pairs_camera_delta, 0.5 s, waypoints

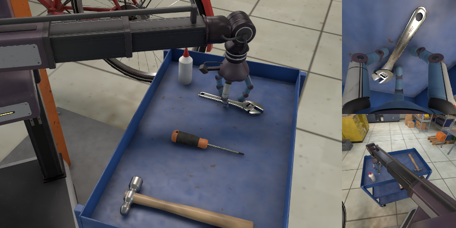R 183 -51 1190, -1 73 68, 43 -62 66, 53, tips 0 -35 146, 30 17 147, -30 17 147. Camera 1591, 1 -73 -68

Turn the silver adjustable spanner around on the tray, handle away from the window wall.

position x=+8 y=+5 z=-4 rotation rx=+0.1 ry=-0.4 rz=-0.3 grip=-16 thumb thumb_x=+0 thumb_y=+8 thumb_z=+0 index index_x=-8 index_y=-5 index_z=+0 middle middle_x=+8 middle_y=-4 middle_z=+0
